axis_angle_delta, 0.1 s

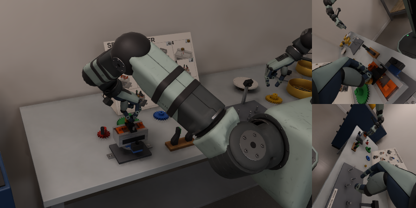R 429 -282 1018, 0 -1 -100, 42 91 -1, 10, tips 12 23 104, 12 56 105, 5 37 62, -8 34 55. L 515 257 946, 1 -2 -100, 3 100 -2, 0, tips 23 -39 101, 20 -46 105, 5 -51 104, -8 -35 47. Base. Camera -291 611 1520, 75 -42 -51, -46 -89 6

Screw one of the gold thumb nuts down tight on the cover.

right position: 0.2 0.1 -0.1; rotation: 0.33 0.94 0.09 0.1; thumb: 0.0 0.0 0.0; index: 0.0 0.0 0.0; middle: 0.0 0.0 0.0; ring: 0.0 0.0 0.0
left position: 0.5 0.5 -0.1; rotation: 0.03 -0.02 -1.00 21.0; gripper: 0.0; thumb: -1.0 -0.2 -0.1; index: -0.2 0.7 -0.2; middle: 0.0 0.2 -0.1; ring: -0.1 -0.1 0.0
base: 0.0 0.0 0.0
